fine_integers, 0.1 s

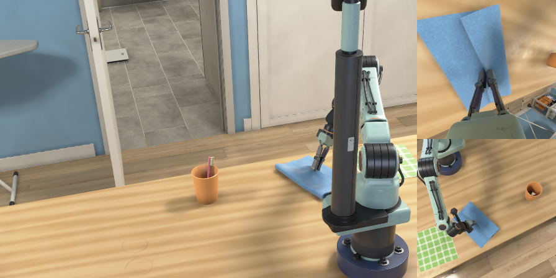R 410 -17 41, -16 45 -88, -30 83 47, 2. Camera -1066 574 993, 87 -16 -47, -21 -97 -7
41038,-1663,4090,5140,-29231,-7387,229

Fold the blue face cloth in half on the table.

42737,-6448,3182,5166,-29405,-6950,0
